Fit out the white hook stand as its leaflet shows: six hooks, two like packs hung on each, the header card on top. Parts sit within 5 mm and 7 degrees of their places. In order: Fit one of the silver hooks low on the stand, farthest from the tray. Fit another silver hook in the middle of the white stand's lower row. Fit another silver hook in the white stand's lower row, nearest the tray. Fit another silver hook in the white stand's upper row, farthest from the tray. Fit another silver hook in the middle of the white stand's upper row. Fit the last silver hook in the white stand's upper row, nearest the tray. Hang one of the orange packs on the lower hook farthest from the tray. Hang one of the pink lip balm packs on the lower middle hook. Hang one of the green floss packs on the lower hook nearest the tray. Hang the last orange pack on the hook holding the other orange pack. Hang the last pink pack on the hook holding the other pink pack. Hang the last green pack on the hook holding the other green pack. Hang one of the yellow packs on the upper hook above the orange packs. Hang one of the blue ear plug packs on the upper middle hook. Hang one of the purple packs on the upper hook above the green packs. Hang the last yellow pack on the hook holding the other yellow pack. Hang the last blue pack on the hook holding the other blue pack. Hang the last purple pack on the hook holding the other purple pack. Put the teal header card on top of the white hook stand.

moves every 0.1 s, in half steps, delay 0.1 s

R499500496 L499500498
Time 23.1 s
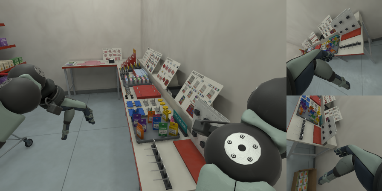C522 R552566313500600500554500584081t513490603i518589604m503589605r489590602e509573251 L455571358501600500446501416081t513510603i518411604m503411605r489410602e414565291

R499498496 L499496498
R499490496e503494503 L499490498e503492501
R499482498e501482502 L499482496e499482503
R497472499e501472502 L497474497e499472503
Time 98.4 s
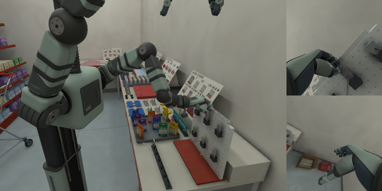C522 R528494344500600500596500472081t513490603i518589604m503589605r489590602e454500367 L583597440566574512427567486008t513472605i520451605m506451605r491464547e506525455

L436506512496500528500r500502505
L430532522496500528500r500502506
L427554530497500526500m499500500
L427566534495500525500r500500503
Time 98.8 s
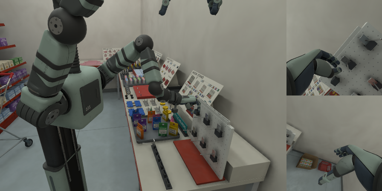C522 R527493344500600500596500472081t513490603i518589604m503589605r489590602e454500367 L568604444550586510416551484008t513471604i520451605m506451605r491466553e504520460

L430568534496500523500r500500502
L427570534497500521500
L426568533497500521500
L427568532496500519500e524536502
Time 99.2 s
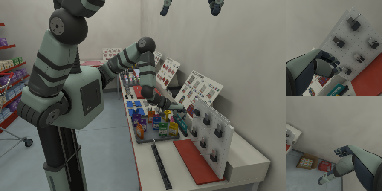C522 R527494344500600500596500472081t513490603i518589604m503589605r489590602e455500367 L553619451536593507408536483008t513471604i520451605m505451605r491466555e507523462

L426570529497500517500e527546493
L427570530497500517500
L428570528498500515500
L427572527498500515500e510562446
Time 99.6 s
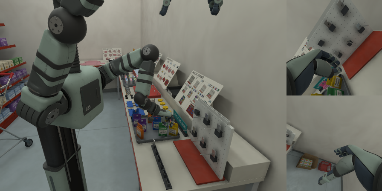C522 R527493344500600500596500472081t513490603i518589604m503589605r489590602e454500367 L538634457524597504405525483008t513471604i520451605m505451605r491466555e512534458

L427572527496500514500e506570441
L436568523497500512500
L445564519498500511500
L464554514
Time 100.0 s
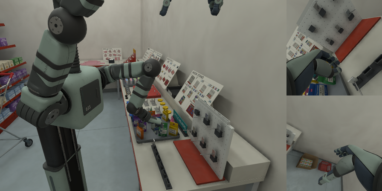C522 R527494344500600500596500472081t513490603i518589604m503589605r489590602e454500368 L524650462515599503403515483008t513471604i520451605m505451605r491466555e513551448

L482544508501500503500
L491524504
hold
hold
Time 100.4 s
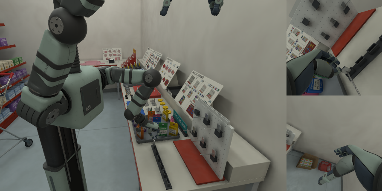C522 R527494344500600500596500472081t513490603i518589604m503589605r489590602e454500367 L522656463514599503402514483008t513471604i520451605m505451605r491466555e514558445

hold
L497500501
L497508501498498499500t500503500i499496500m500496500
L497520501
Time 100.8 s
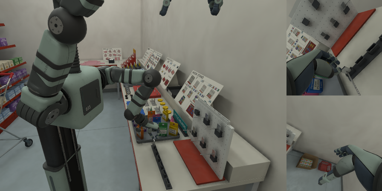C522 R527493344500600500596500472081t513490603i518589604m503589605r489590602e454500368 L522656463514599503403514482009t513472604i520450605m505450605r491466555e514559445

L497528501500498500500
L497528501
L496520502
hold
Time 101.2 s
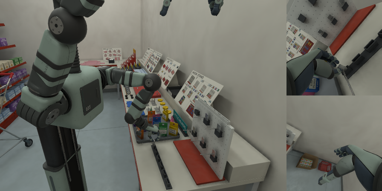C522 R527494344500600500596500472081t513490603i518589604m503589605r489590602e454500367 L522662463514599503403514482014t513474604i519447605m505447605r491466555e514564445

L497500501
hold
hold
Lt500497500i500504500m500504500
Lt500496500i500505500m500505500
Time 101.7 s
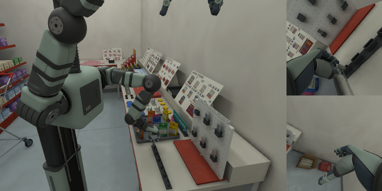C522 R527494344500600500596500472081t513490603i518589604m503589605r489590602e454500368 L522662463514599503403514482013t513473604i520448606m505447605r491466555e514564445

Li500506500m500505500
Lt500496500i500506500m500505500
Lt500496500i500506500m500505500
Lt500501500m500505500
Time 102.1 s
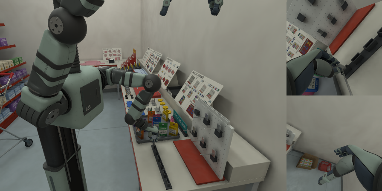C522 R527494344500600500596500472081t513490603i518589604m503589605r489590602e454500368 L522662463514599503403514482003t513470605i520455606m505454606r491466555e514564445

L497500501t500497499i500502499m500501499
Lt500491497i499504498m500502498r500500499
Lt501485495i499505497m500504497r500500497
Li498506497
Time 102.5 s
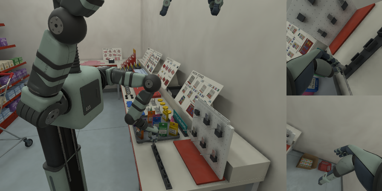C522 R527494344500600500596500472081t513490603i518589604m503589605r489590602e454500367 L522662463514599503403514482000t513468604i520456605m505456605r491466554e514564445

Lt501487495i498507497m499506497
Lr500500498
Lr500500498
Lr500500498
hold
L497486501r500499498
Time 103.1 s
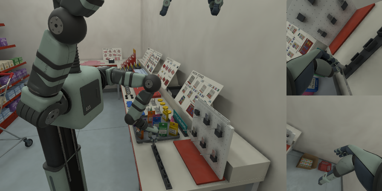C522 R527494344500600500596500472081t513490603i518589604m503589605r489590602e454500367 L522662463514599503403514482000t513468604i520456605m504456605r491466550e514564445

L497466501
L502446501
L510434499r500499498
L525426496e503400555
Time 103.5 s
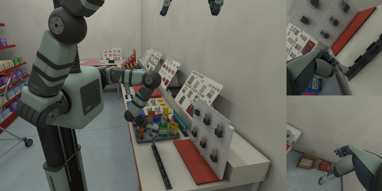C522 R527494344500600500596500472081t513490603i518589604m503589605r489590602e454500367 L523654463514599503403514482000t513468604i520456605m504456605r491465548e514553447

L544424495500500496500
L557420498500502493500
L560416500501502491500
L554416503502502489500
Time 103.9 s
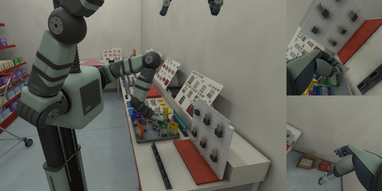C522 R527494344500600500596500472081t513490603i518589604m503589605r489590602e454500367 L533637462517598503403518482000t513468604i520456605m504456605r491464547e512531463

L550412506503502488500
L548410505503502488500
L552412502503502488500
L556414502503502488500e462456566
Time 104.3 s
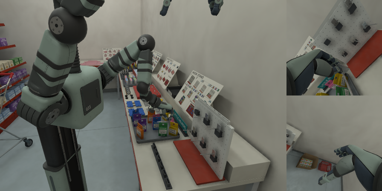C522 R527493344500600500596500472081t513490603i518589604m503589605r489590602e454500367 L545619463526597504405526484000t513468604i520456605m504456605r491464547e503515476

L561418503502502489500
L564424502502502489500
L568432502502502489500
L570448503502500492500
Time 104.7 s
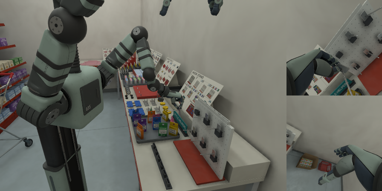C522 R527493344500600500596500472081t513490603i518589604m503589605r489590602e454500367 L559602464534594505407534485000t513468604i520456605m504456605r491464547e496509488

L572468507501500494500
L567486508
L552498509
L531502506501500498500
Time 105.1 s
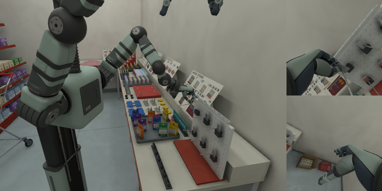C522 R527494344500600500596500472081t513490603i518589604m503589605r489590602e454500367 L574596465536593506408537486000t513468604i520456605m504456605r491464547e498512491

hold
L498498499
hold
hold
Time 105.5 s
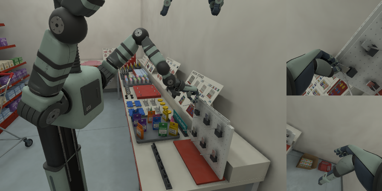C522 R527493344500600500596500472081t513490603i518589604m503589605r489590602e454500368 L577596466537593507408538486000t513468604i520456605m504456605r491464547e499512491

hold
hold
L497498498
hold
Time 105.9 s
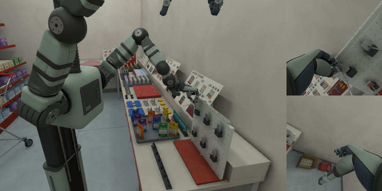C522 R527494344500600500596500472081t513490603i518589604m503589605r489590602e454500368 L577596466537593507408538486000t513468604i520456605m504456605r491464547e499512490

hold
hold
hold
L502504501499496497500
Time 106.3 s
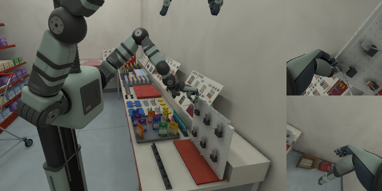C522 R527493344500600500596500472081t513490603i518589604m503589605r489590602e454500368 L577596466537593507408538486000t513468604i520456605m504456605r491464547e499512490

L506508501500494496500
L504506500
L500502500
L497504501
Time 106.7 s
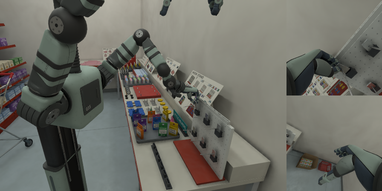C522 R527494344500600500596500472081t513490603i518589604m503589605r489590602e454500368 L578598466539592508410539483000t513468604i520456605m504456605r491464547e501514488

L497506501
L499506502
L500506500
L500506500
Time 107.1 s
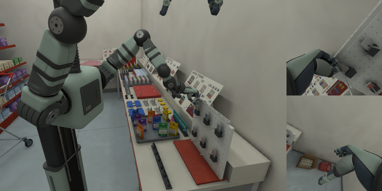C522 R527493344500600500596500472081t513490603i518589604m503589605r489590602e454500368 L578599466539592508410539483000t513468604i520456605m504456605r491464547e502515488

L500506500
L500504500
L497504501
L497504501
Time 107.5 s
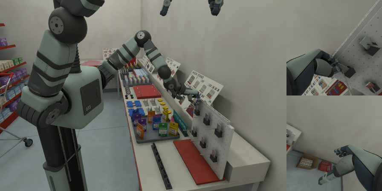C522 R527494344500600500596500472081t513490603i518589604m503589605r489590602e454500368 L579601466539592508410539483000t513468604i520456605m504456605r491464547e502515488

hold
hold
hold
Lt501494498i499504499m500503499
Lt500501500i500501500m500501500
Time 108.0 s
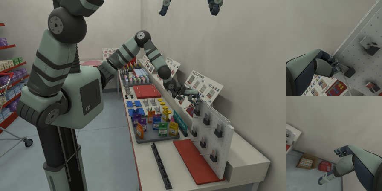C522 R527494344500600500596500472081t513490603i518589604m503589605r489590602e454500368 L579601466539592508410540483000t513468604i520456605m504456605r491464547e503516488

Li500499500m500499500
hold
Lt500501500i500499500m500499500
Li500499500m500499500
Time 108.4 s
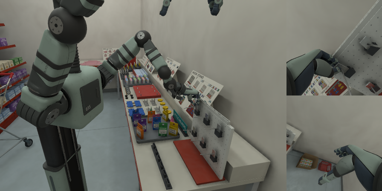C522 R527494344500600500596500472081t513490603i518589604m503589605r489590602e454500367 L579601466539592508410540483002t513468604i520454606m504454605r491464547e503516488

Lt500502500i500499499
hold
L497500501501498494500t500503501
L497496501504498481500
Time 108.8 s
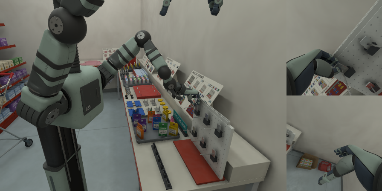C522 R527494344500600500596500472081t513490603i518589604m503589605r489590602e454500368 L579601466540591508410541483003t513469603i520453605m504453605r491464547e503516487

L498494499504500472500
L500492500505500471500
L499492502505500471500
L499494502504500470500t500499500i500498501m500498500r500501504
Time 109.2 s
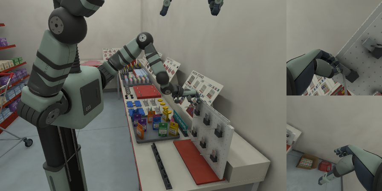C522 R527494344500600500596500472081t513490603i518589604m503589605r489590602e454500368 L580599467558581511421559485006t513471604i520453605m505453605r491464547e506519481

L500494500504500472500
L503496499503500479500r500501503
L492490498502500492500t500499500
L471482495498500511500r500500502
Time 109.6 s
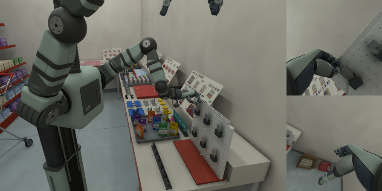C522 R527494344500600500596500472081t513490603i518589604m503589605r489590602e454500368 L580598466569572513430570486006t513470604i520451606m505452605r491465551e509524476

L455484497498508520500r500501502
L447496504500522521500m501499500r500501503e458454584
L448508510499532518500t500501500r500500503e454470616
L457514510499532513500r500500502e456484613
